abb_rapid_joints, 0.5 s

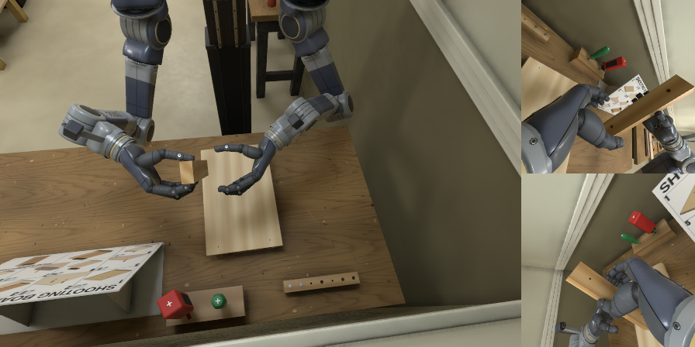R joints 31 42 -18 103 75 -85 81, 519 -103 330, 0 100 0, 88 0 -48, 33, tips 16 22 124, 22 71 125, 4 70 125, -12 70 122, -27 66 109. L joints 42 40 -65 112 58 -51 101, 480 -42 256, 0 -100 0, -87 0 49, 79, tips 15 0 124, 21 -94 126, 4 -94 125, -12 -95 121, -28 -96 107. Torso joints 601. Base. Camera 790 1 819, -45 7 -89, 12 99 2
T_ROB_R: MoveAbsJ [31.1,42.0,-18.4,102.5,74.5,-84.6,81.3], vmax, fine, tool0;
T_ROB_R: g_MoveTo 33.3;
T_ROB_R: Set_thumb [15.5,22.2,124.2];
T_ROB_R: Set_index [21.6,70.5,125.1];
T_ROB_R: Set_middle [4.1,70.4,125.2];
T_ROB_R: Set_ring [-12.1,69.8,122.0];
T_ROB_R: Set_little [-27.5,66.4,109.2];
T_ROB_L: MoveAbsJ [41.6,39.9,-65.3,112.4,58.1,-50.9,101.1], vmax, fine, tool0;
T_ROB_L: g_MoveTo 79.3;
T_ROB_L: Set_thumb [15.0,0.3,124.4];
T_ROB_L: Set_index [21.1,-94.1,125.6];
T_ROB_L: Set_middle [4.2,-93.8,125.3];
T_ROB_L: Set_ring [-12.4,-94.8,121.1];
T_ROB_L: Set_little [-27.8,-95.6,106.8];
Set_torso [601.0];
Set_base [0.0,0.0,0.0];

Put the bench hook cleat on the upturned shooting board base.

T_ROB_R: g_MoveTo 18.8;
T_ROB_R: Set_thumb [17.2,66.3,104.2];
T_ROB_R: Set_index [20.5,44.0,116.0];
T_ROB_R: Set_middle [4.6,55.6,120.1];
T_ROB_R: Set_ring [-11.4,61.7,119.9];
T_ROB_R: Set_little [-27.0,66.7,109.2];
T_ROB_L: MoveAbsJ [35.1,40.8,-64.0,112.1,52.2,-51.6,108.4], vmax, fine, tool0;
T_ROB_L: g_MoveTo 78.8;
T_ROB_L: Set_thumb [15.3,0.0,124.4];
T_ROB_L: Set_ring [-12.5,-95.3,121.1];
T_ROB_L: Set_little [-27.7,-95.7,107.0];
